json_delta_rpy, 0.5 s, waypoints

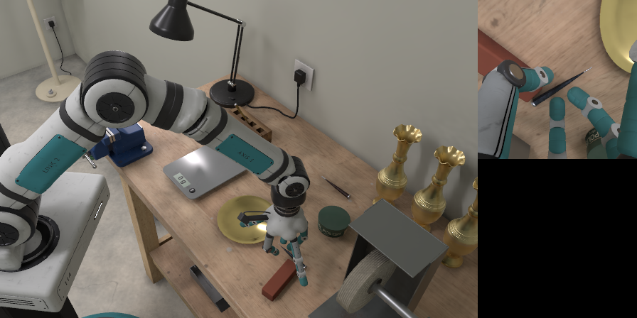R 604 166 55, 0 0 -100, 70 72 0, 24, tips 0 -20 147, 109 -35 133, 11 16 147, -12 16 147, -110 -35 132. Camera 574 -495 986, -8 72 -69, 99 11 0

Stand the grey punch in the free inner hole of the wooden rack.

{"arm": {"position": {"x": 22.1, "y": 15.5, "z": -28.7}, "rotation": {"roll": -0.6, "pitch": -0.4, "yaw": -1.0}, "thumb": {"thumb_x": 0.0, "thumb_y": -0.1, "thumb_z": 0.0}, "index": {"index_x": 4.4, "index_y": -1.3, "index_z": -4.4}, "middle": {"middle_x": 0.1, "middle_y": 0.4, "middle_z": 0.2}, "ring": {"ring_x": -0.6, "ring_y": 0.4, "ring_z": 0.0}, "little": {"little_x": -3.6, "little_y": -1.1, "little_z": -3.7}}}
